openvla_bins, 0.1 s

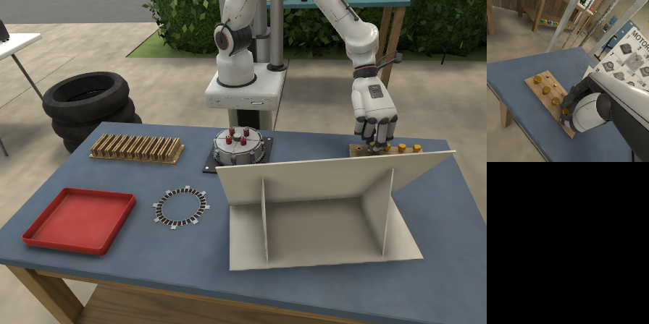R 388 -59 976, 6 76 64, 15 63 -76, 10, tips 21 51 177, 33 82 179, 8 82 177, -14 58 83, -30 58 75. Base. Camera 636, -7 -77 -64

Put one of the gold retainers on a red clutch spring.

128 128 128 128 128 128 0 128 128 128 128 128 128 128 128 128 128 129 127 128 128 128 128 128 128
